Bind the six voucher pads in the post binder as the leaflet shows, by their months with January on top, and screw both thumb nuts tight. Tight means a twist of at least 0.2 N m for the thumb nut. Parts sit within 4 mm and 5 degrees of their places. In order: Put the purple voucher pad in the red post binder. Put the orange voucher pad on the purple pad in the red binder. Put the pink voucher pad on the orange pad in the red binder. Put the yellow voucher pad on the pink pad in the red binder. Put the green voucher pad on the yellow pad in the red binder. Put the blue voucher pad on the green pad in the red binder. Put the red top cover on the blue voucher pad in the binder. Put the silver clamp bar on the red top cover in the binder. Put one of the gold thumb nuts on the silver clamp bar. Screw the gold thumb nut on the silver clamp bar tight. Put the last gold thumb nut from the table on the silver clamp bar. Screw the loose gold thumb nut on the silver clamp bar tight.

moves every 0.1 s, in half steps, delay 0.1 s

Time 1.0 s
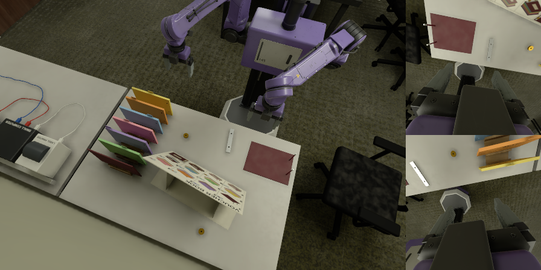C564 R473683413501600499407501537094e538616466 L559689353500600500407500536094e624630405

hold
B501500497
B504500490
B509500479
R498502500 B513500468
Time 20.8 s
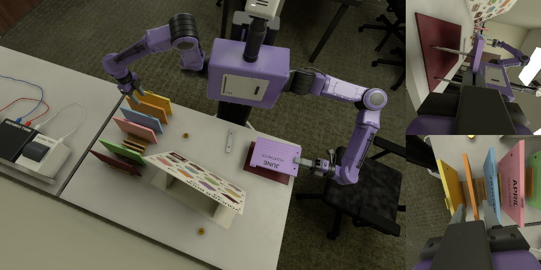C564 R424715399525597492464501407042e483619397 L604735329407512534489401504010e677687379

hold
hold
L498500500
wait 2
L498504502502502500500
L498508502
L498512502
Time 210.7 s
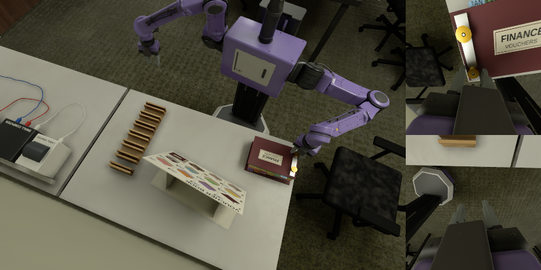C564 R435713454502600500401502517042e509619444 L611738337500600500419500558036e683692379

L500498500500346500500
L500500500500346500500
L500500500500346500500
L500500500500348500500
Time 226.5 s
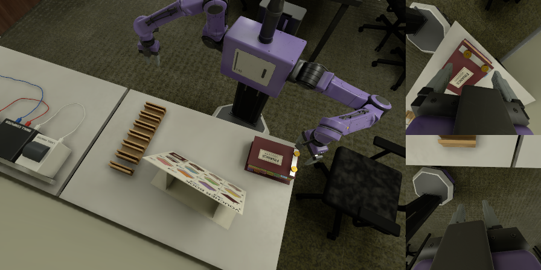C564 R435713454502600500401502517042e509619444 L608717332500600500519500402094e679688370

hold
hold
hold
hold
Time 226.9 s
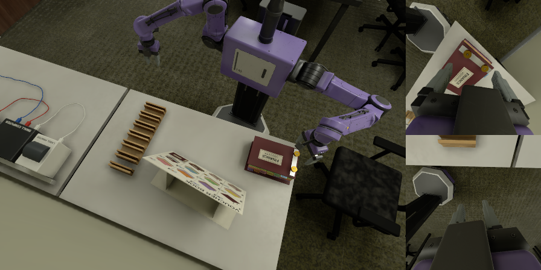C564 R435713454502600500401502517042e509619444 L608717332500600500519500402094e679688370

done
